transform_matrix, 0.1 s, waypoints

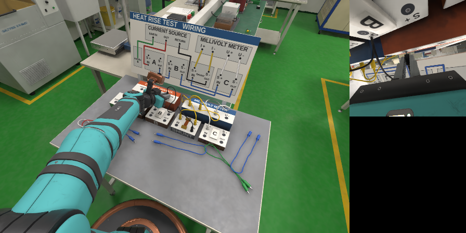R 685 1 900, 80 -41 -44, 46 89 0, 11. Camera 67 -167 1484, 64 13 -76, 21 -98 2
matrix: -0.388 0.460 0.799 0.685 0.202 0.888 -0.413 0.001 -0.899 0.002 -0.438 0.900; gripper: 0.011

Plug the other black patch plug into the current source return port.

matrix: -0.390 0.461 0.797 0.685 0.202 0.888 -0.414 0.001 -0.898 -0.001 -0.439 0.886; gripper: 0.000
